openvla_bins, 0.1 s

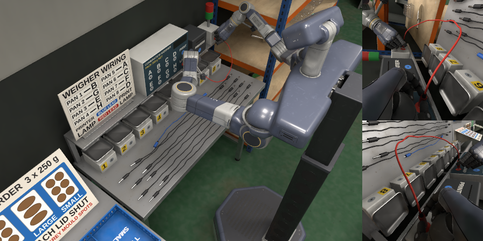R 210 -460 1799, -41 14 90, -53 77 -36, 3, tips 18 34 106, 18 58 108, 6 45 62, -10 43 56, -22 42 51. L 30 -285 1639, -47 21 86, -67 56 -50, 3, tips 18 -33 107, 19 -57 108, 6 -45 62, -10 -43 56, -22 -42 50. Base. Camera 1236, -1 -68 -74

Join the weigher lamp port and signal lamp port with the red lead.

127 127 128 128 128 128 0 128 128 128 128 128 128 128 128 128 128 128 128 128 128 128 127 127 129 128 128 128 1 128 128 128 128 128 128 128 128 128 128 128 128 128 128 128 128 128 128
